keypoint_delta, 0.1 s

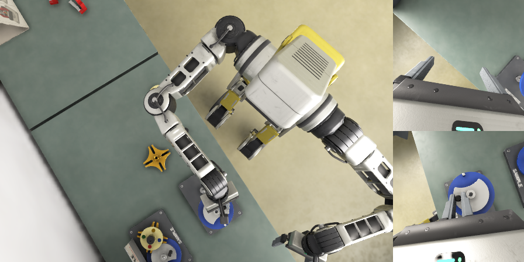R 104 996 -134, 22 87 -45, -90 0 -44, 13. L 329 992 -279, -20 90 -40, -89 0 45, 110. Base. Camera 1115, 1 99 13, 100 -1 0

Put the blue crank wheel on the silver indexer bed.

R500504501488500494512500506 L500500500 B500500500
